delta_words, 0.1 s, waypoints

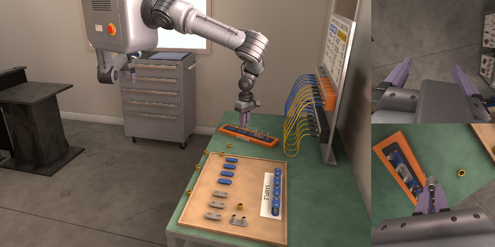R 271 593 1307, -1 100 0, -81 0 -59, 12. L -397 531 1916, 0 100 0, 73 0 -68, 94. Base. Camera 1539, -1 41 91, 100 2 0

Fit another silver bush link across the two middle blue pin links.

R right 27 down 8 away 50 ccw 10 close 12 L right 1 near 1 tipaway 0 B500500500
